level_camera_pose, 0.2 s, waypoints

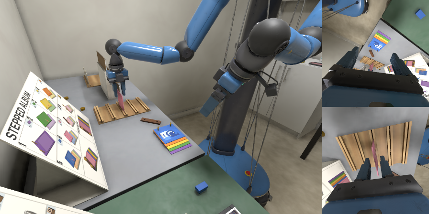R -205 356 747, 0 100 0, 87 0 49, 30. L 169 242 442, -27 91 32, -64 8 -76, 94. Base. Camera 458, 1 50 87, 100 -2 0
R449589437500600500587500549030 L542560360473591532436508424094 B500500500

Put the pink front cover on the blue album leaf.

R449589437500600500587500549000
